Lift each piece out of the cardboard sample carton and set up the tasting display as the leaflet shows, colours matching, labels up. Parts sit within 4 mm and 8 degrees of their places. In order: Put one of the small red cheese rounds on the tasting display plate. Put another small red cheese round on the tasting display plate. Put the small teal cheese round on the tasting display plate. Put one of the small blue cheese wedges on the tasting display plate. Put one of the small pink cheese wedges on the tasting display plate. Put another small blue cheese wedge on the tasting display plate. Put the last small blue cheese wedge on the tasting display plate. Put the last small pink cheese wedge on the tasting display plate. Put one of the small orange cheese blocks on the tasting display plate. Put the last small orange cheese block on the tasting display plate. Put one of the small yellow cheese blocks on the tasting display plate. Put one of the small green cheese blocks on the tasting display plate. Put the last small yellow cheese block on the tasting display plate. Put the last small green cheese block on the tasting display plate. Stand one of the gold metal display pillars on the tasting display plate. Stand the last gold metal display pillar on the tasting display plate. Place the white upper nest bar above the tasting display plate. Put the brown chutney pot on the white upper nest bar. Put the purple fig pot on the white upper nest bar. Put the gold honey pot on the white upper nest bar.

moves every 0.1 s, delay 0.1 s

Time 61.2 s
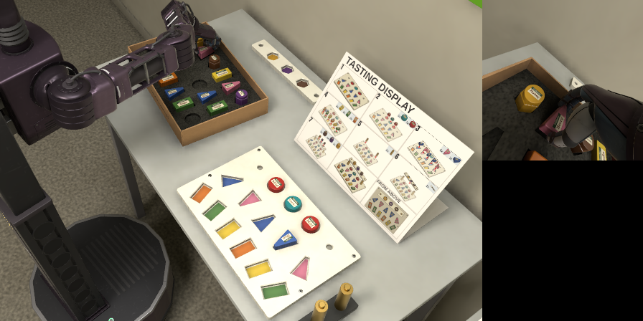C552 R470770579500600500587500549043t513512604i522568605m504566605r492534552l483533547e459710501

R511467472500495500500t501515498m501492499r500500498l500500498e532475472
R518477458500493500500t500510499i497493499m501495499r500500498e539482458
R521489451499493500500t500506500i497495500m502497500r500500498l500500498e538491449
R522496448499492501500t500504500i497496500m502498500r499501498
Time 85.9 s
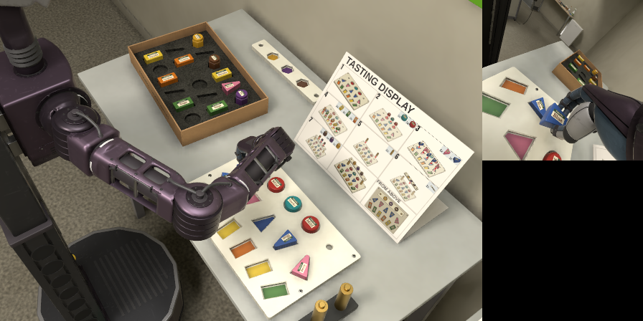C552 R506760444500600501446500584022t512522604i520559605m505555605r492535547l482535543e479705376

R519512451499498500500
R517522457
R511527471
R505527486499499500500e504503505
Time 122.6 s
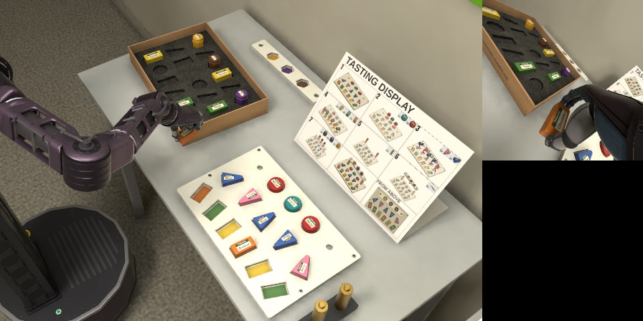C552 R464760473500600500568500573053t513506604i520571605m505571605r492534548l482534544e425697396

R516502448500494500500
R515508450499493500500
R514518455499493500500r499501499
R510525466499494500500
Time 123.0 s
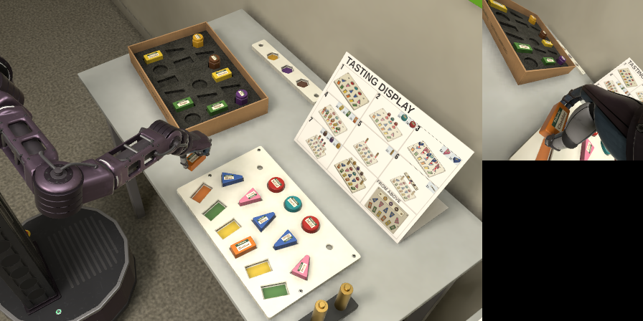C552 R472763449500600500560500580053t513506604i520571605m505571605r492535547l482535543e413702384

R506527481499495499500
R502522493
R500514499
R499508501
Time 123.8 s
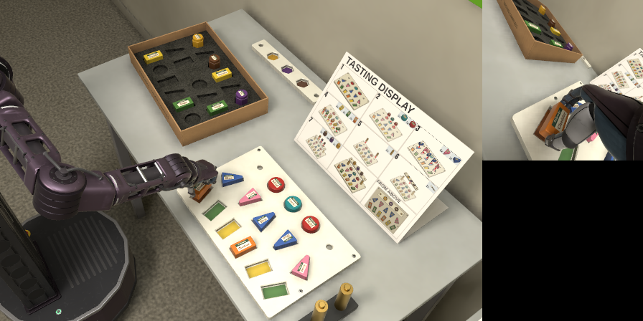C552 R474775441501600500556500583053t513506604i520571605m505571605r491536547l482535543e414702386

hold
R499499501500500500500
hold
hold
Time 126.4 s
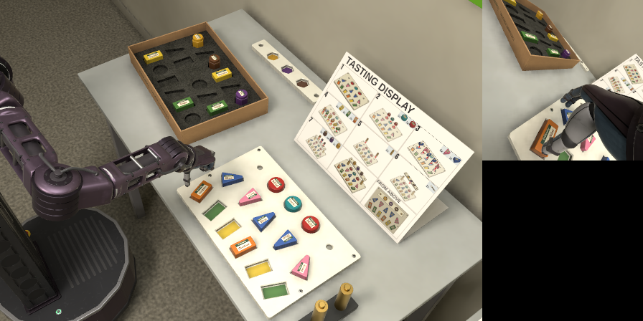C552 R472765448500600499558501581072t513497604i520581605m505581605r491534551l482533547e414702385

R482492554500505500500r500500502l501500501
R481498555500506501500r500500502l501500501
R480500555501506501500l500500501
R479500554501506500500r500500501l500500501
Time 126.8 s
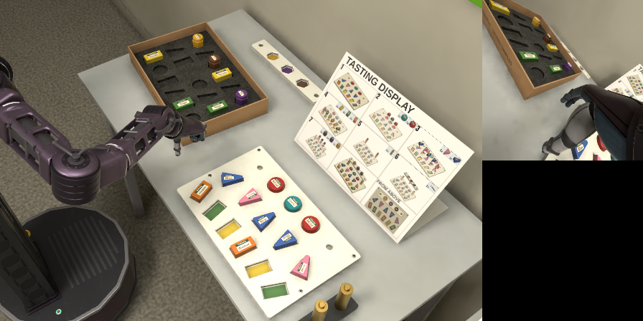C552 R464762472499600499565501576071t513498604i520581605m505581605r491535554l482533549e424699396

R479500554501506500500
R480499555501506500500
R480500555501505500500r500499501
R480500555500505500500
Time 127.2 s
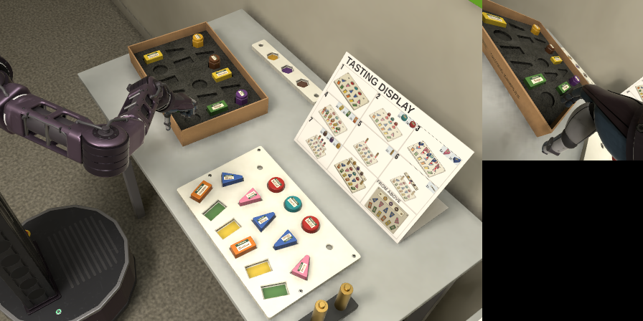C552 R457762492500600499570501571071t513498604i520581605m505581605r491534555l482533549e433699408

R479499554500506500500e520500556
R479499554500506500500e516500559
R480499554501505499500e511501559
R480500554501505499500
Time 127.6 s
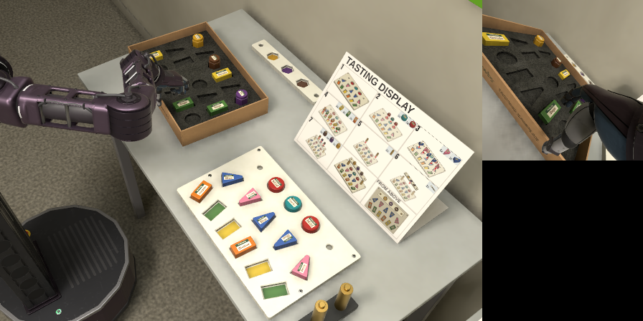C552 R448762514499600499576501565071t513498604i520581605m505581605r491534555l482533549e442699431

R480499554500505500500
R479500554500506500500e496502561
R479499554501506499500e491494562
R479499553501505499500
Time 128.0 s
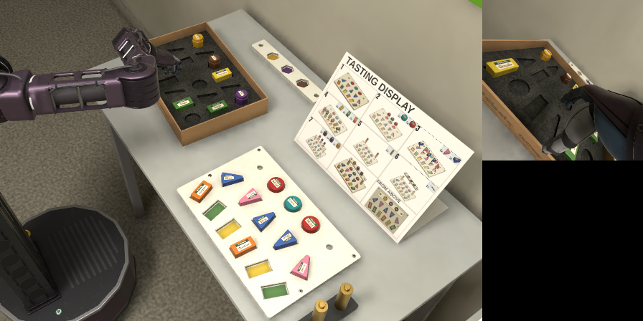C552 R441762537499600499581501559071t513498604i520581605m505581605r491534555l482533549e442700457

R480499553500505500500
R480500553500505500500
R480501553501505499500
R480503550501505499500e468494552
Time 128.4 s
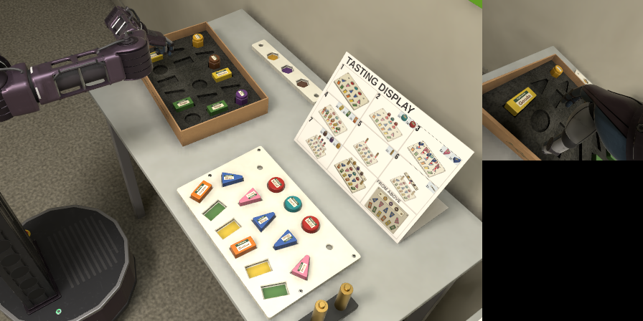C552 R433762559499600499585501553071t513498604i520581605m505581605r491534555l482533549e435701480

R484507539501504499500e472501540
R490510526501503499500e480513525
R495512512e490520511
R499508503e496513504
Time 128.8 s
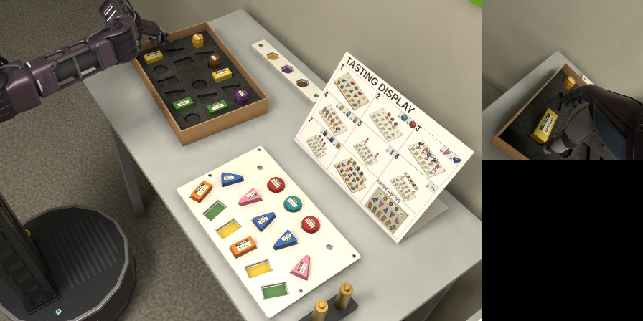C552 R427767574500600500588500548071t513498604i520581605m505581605r491534555l482533549e423705498

R500504499e500508500
R500501499
hold
hold
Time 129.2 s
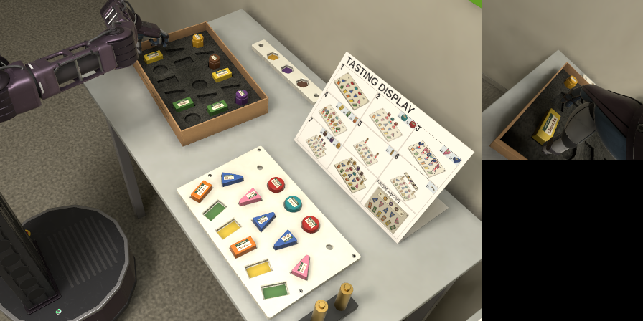C552 R427768574500600500588500548071t513498604i520581605m505581605r491534555l482533549e423707497

hold
hold
hold
R499500499
R499500498
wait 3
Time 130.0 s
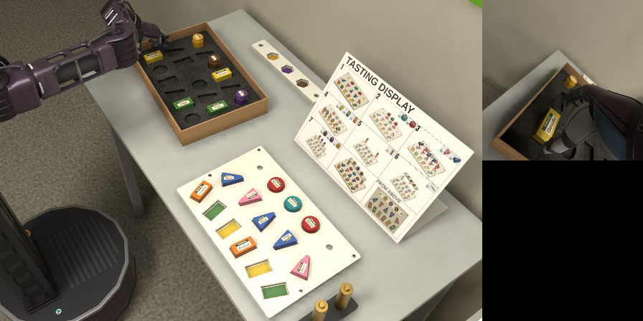C552 R427768573500600500588500548071t513498604i520581605m505581605r491534555l482533549e424707497

R498510500t500501500i500499500m500499500e498510501
R498520500t500507501i500497501m500497501r500500499e497522498
R498522499t500501500i500499500m500499500r500501500e496524500
R500516499t500507500i500496500m500496500r500500499e497517499
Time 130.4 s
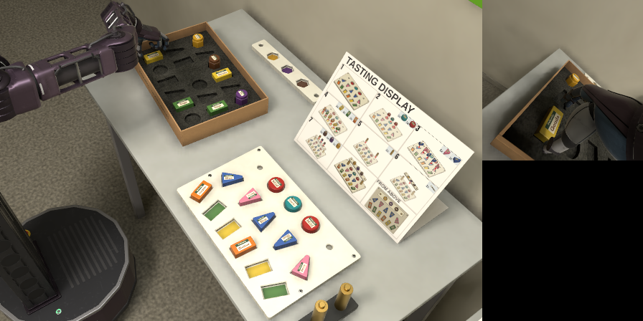C552 R427773573500600500588500548066t513501605i520580606m505580605r491534555l482533549e423714497

R499508500t500513500i500493500m500494499r500500498l501500498e498509500
Rt500498500i500500499m499500500r500500501l500500501
Ri500503500m500502500r500500501
Rt500492499l500500501
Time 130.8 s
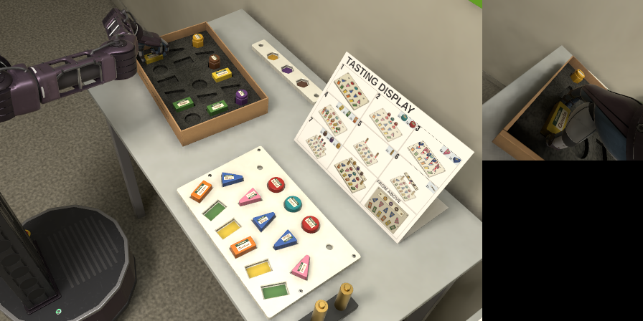C552 R427776573500600500588500548059t513505605i520576605m505577605r492534555l482533549e422716497

Rt500496499
Rt500509500i500489500m500495500
Rt500511500i500489500
R498498500t500505500m500495500
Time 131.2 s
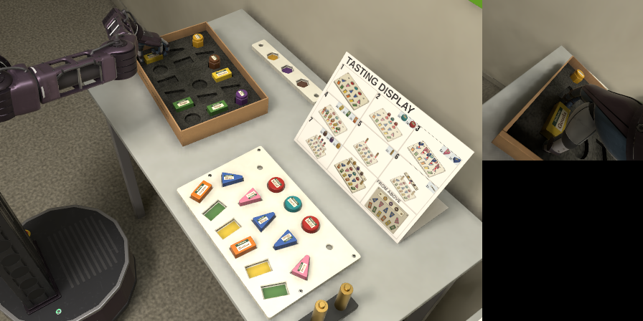C552 R427776573500600500588500548065t513500604i520577606m505578605r492534555l482533550e422716497

Rt500498500i500502500m500495500
Rm500495500
Rt500505500i500499500m500499500
Rt501515500i499494500m500497500r500500498l500500499
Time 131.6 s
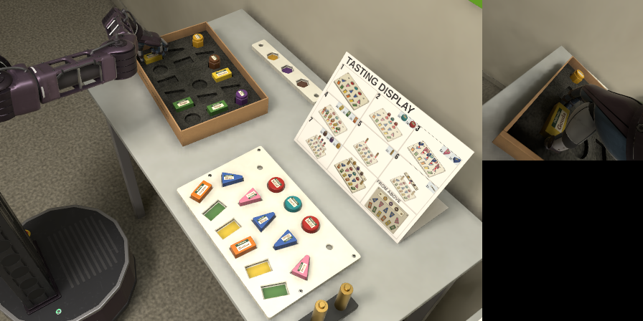C552 R427776573500600500588500548057t512503605i520573606m505572605r492534555l482533550e422716497

R499497499t501522498i499490499m500494499l501500498
R499489499i499490499m500491498r500500497
R499478499i500489499m500490498l501500498
R502469492r500500498l500500498e511471494
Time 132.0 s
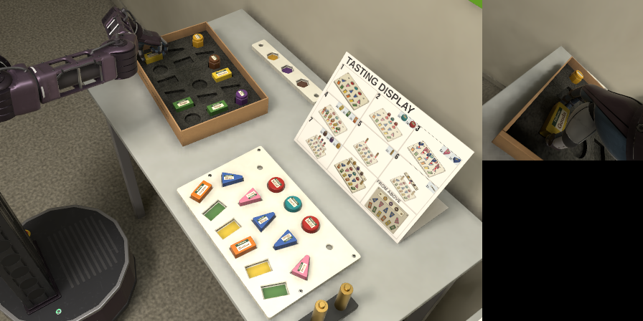C552 R427774573500600500588500548053t513507605i520572605m505573605r492534553l482533548e423715496

R508465479500499500500r500500498l500500498e520461482
R514471464t501519498r500500498l500500498e527469467
R518484453499499500500e528482458
R521494447499498500500r500500498l500501498
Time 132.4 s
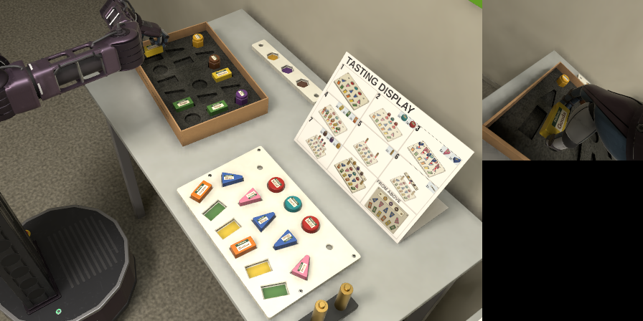C552 R430762566501600501587499549053t513506604i520572605m505572605r492534551l482533546e430703489

R522498446
R521500446500498501500e521495446
R521500446r500501498l500501499e516494444
R520500447499499500500e511496444
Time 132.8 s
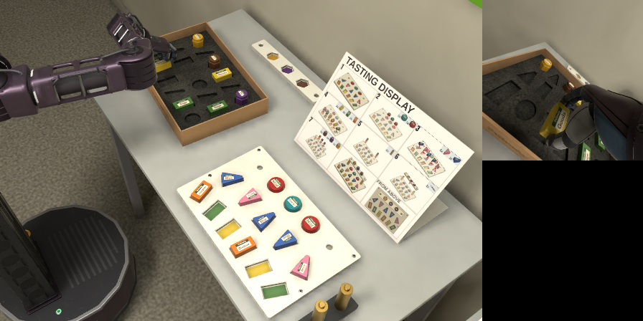C552 R439760544500600501586499551053t513506604i520572605m505572605r492533549l482534544e440700468

R520499447499499500500e507498443
R520500447499498500500
R521500447
R521500447499498500500
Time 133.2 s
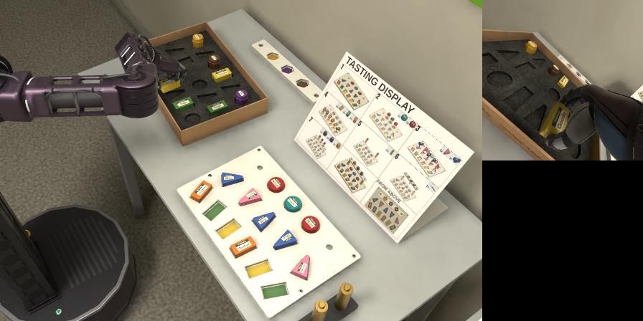C552 R449760519500600501585499553053t513506604i520572605m505572605r492534548l482535543e443699439

R521499447r500501499
R520499447500499500500
R520500447500499500500
R520500447500498500500
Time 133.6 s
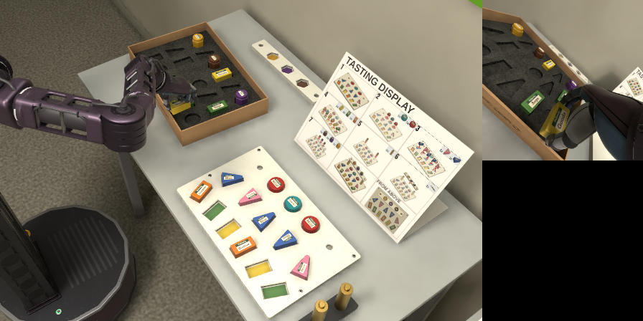C552 R457760500500600500584499555053t513506604i520572605m505572605r492535547l482535543e439699421

R521499448
R521499448499499500500
R521499448499499500500
R521499448500498500500
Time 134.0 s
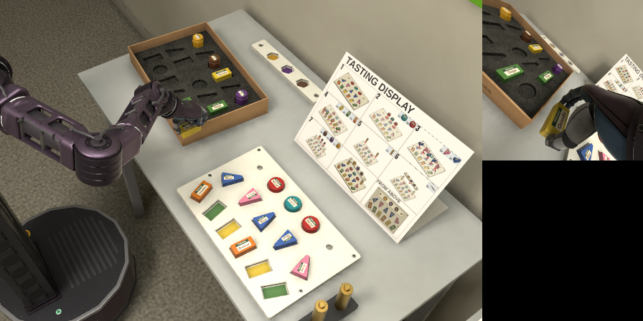C552 R467760475500600500582500557053t513506604i520572605m505572605r492535547l482535543e426700398

R521499448500498500500
R521500449
R521500449499499500500
R521499448500498500500
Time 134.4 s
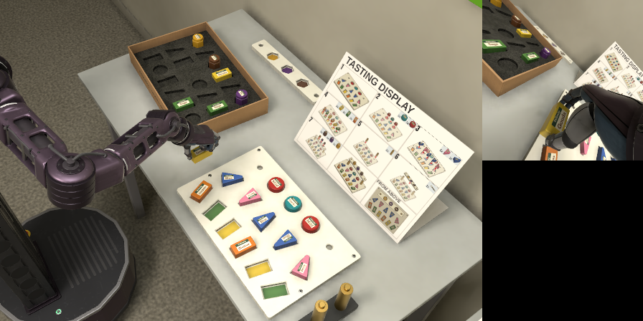C552 R475760456500600500581500559053t513506604i520572605m505572605r492535547l482535543e418700389

R521499448
R521500447499498499500
R521502448e493503496
R520508451e499503500
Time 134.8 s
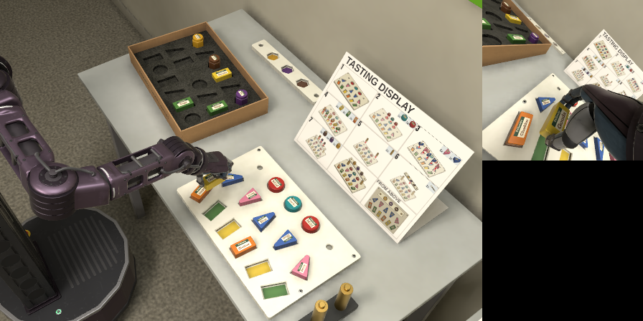C552 R485761432500600500579500561053t513506604i520572605m505572605r492535547l482535543e412701384

R518517456500498500500
R514524466
R508527481
R502523492
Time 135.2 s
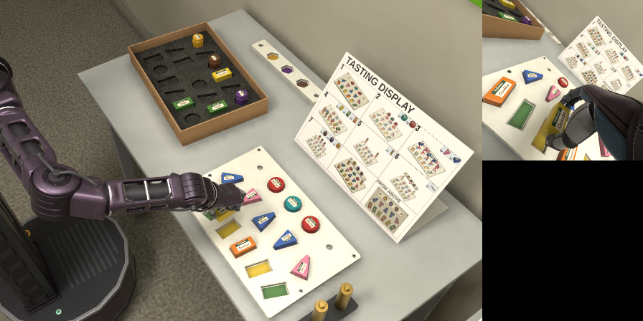C552 R492767416500600501578500562053t513506604i520572605m505572605r492535547l482535543e414702385

R500514499
R499508501
R499505501
R499504501
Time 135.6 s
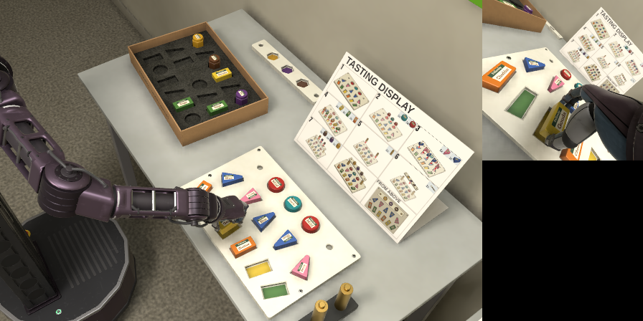C552 R493774414500600500578500562053t513506604i520572605m505572605r492535547l482535543e416703388

hold
hold
hold
R499499501500499500500
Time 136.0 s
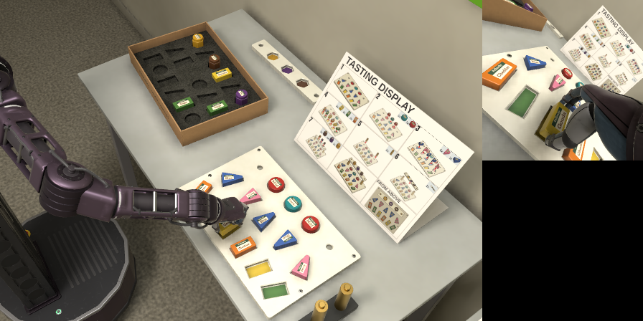C552 R493775414500600500578500562053t513506604i520572605m505572605r492535547l482535543e417703388

R499500501
R499504501501501501500
R500508500502502501500
R500511500
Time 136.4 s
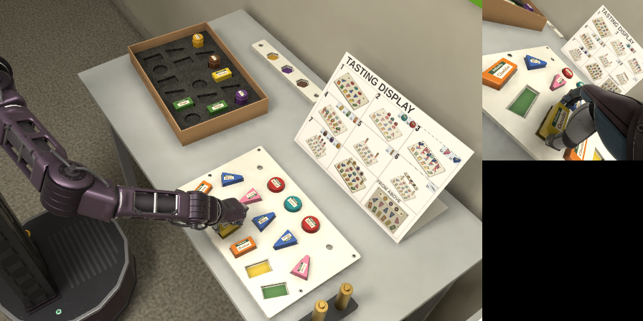C552 R493777414499600502579500562053t513506604i520572605m505572605r492535547l482535543e418704389

R500511501
R499507500
R499502501
hold
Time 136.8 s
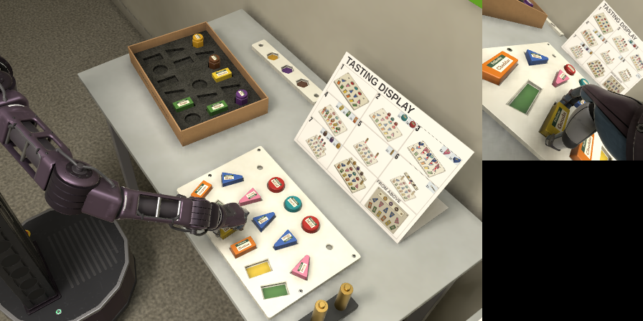C552 R493780413499600502579499562053t513506604i520572605m505572605r492535547l482535543e419705390

R499500501
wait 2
R499499501t500510500i499495500m500495500
Rt501500500i500499500m500499500
Rt500498500i500502500m500502500
R499497501t500496500i500504500m500504500
R499487501t500492500i500510500m500509500r500500501l500500501
R498475503r500499505l500499503
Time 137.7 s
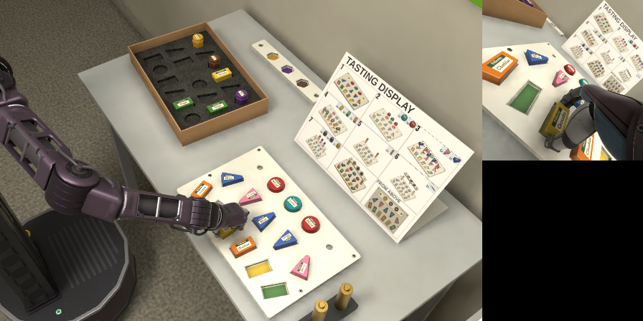C552 R493780413499600502579499562059t513503605i520575605m506575605r492535547l482535543e418704389

R495464511500501501500t500496500i500505500m500505500r500499504
R491459522500502501500l501498504
R487467535500502500500r500500502l500500503
R484479545500502499500
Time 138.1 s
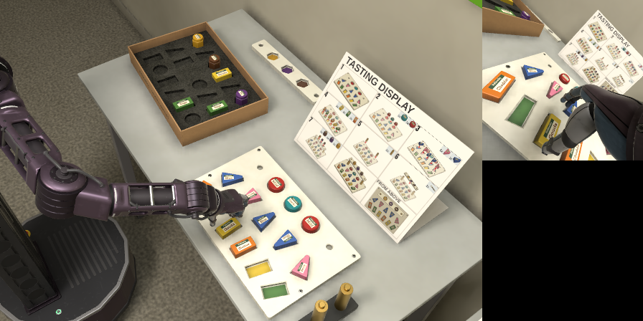C552 R491766419499600502580500560072t513497605i520582605m506581605r492534551l482533547e413701385

R482491551500502500500r500500502l500500501
R481497554500502500500r500500502l501499502
R481500553500502500500
R481500553500503500500r500500502
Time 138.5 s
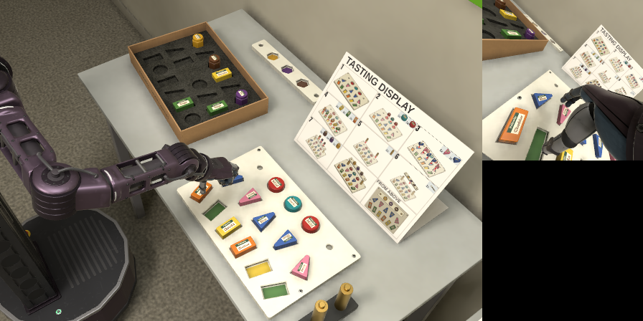C552 R485762437499600502581500558072t512497605i520582605m506581605r492534553l482533549e414701386

R481499553
R481499553500502500500
R481500553500502500500e523499523
R481500554500502500500e525499528
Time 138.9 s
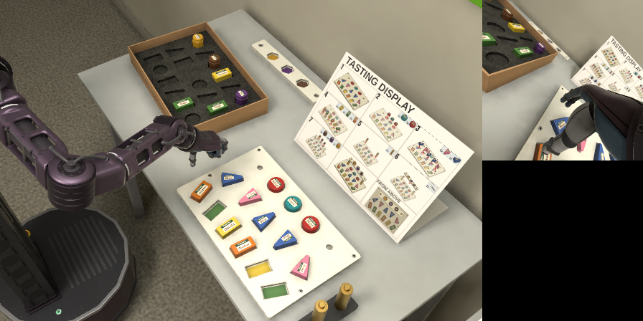C552 R477762458500600501583500556072t512497605i520582605m506581605r492534555l482533550e420702391

R481500554500502500500e525499531
R480500553500502500500e525501536
R481499552500503500500
R481499552
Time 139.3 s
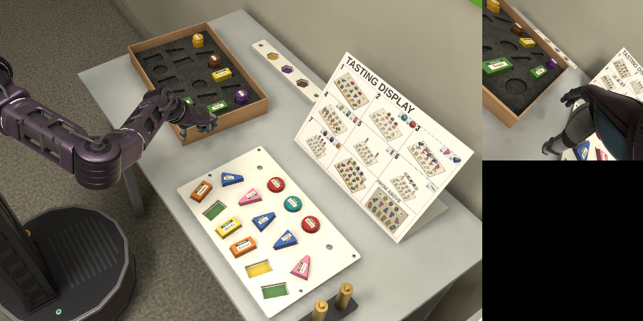C552 R470762480500600501585500553072t512497605i520582605m506581605r492534555l482533550e431701404

R480500552499502500500
R480500552499502500500
R481501551500502500500e515501551
R482503548500502499500
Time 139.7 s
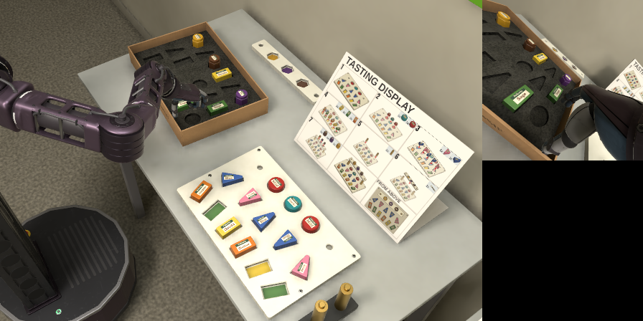C552 R462762501500600500586500550072t512497605i520582605m506581605r492534555l482533550e439703423

R486508537
R490511525500501500500
R495511512
R498508504
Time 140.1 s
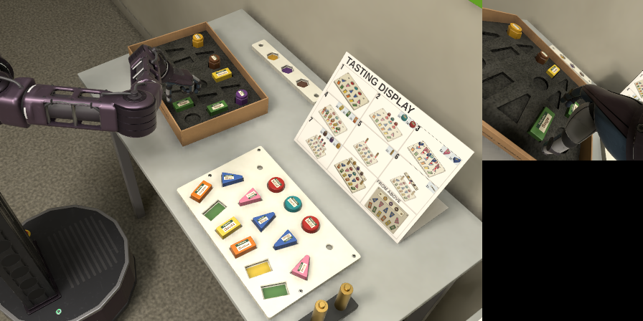C552 R457766517500600500588500548072t513497605i520582605m506581605r492534555l482533550e443705440

hold
hold
hold
hold
R499511500t500501500
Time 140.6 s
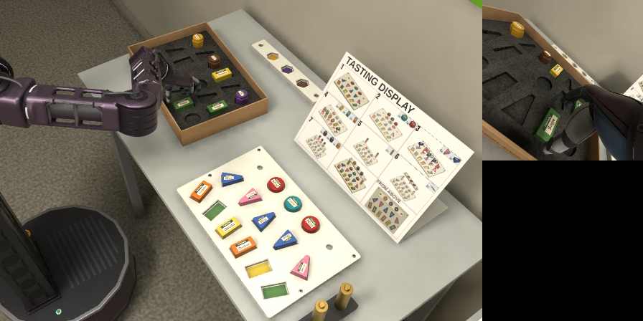C552 R456768518500600500588500548072t513497605i520582605m506581605r492534555l482533550e443706441

R499521500t500506501i499497501m500497500l500500499
R499522500t500502500i499497500m500498500l499500500
R498515500t500506501i499496501m500497500l500500499
R498508500t500499499i500499499m500499500l500500501
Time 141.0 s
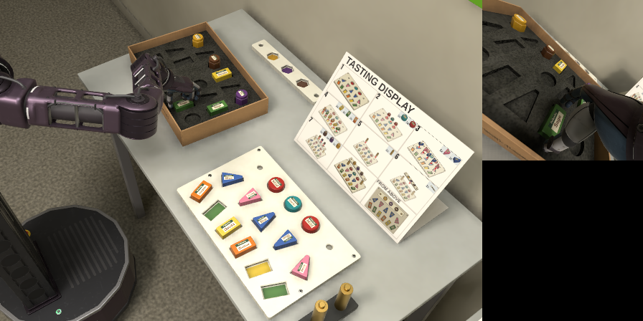C552 R456775518500600500588500548066t513501605i520579606m506579605r492534555l482533550e442711442

Rt500505500i500499500m500496500l501500500
Rt500497499i500502499m499500500
Ri500501500m500501500
hold
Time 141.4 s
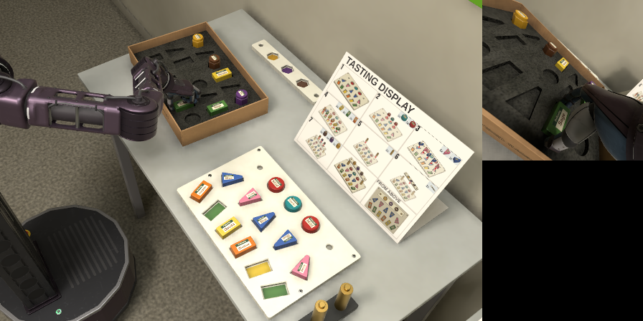C552 R456776518500600500588500548063t513502605i520579605m505577605r492534555l482533550e442711442

Rt500505500i500490500m500495500
R499499500m500495500
R499498500i500496500m500495500
Rt500505500i500501500m500495500
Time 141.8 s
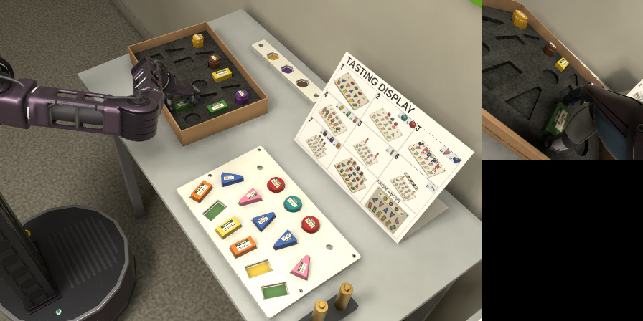C552 R456776518500600500588500548057t513504604i520573605m505574605r492534555l483533550e442711442

Rt499500500m500495500
Rt500502500i500498500m500499500
Rt500510500i500494500m500496499r500500499l500500499
R498497500t501517499i500491500m500492499r500500497l500500498
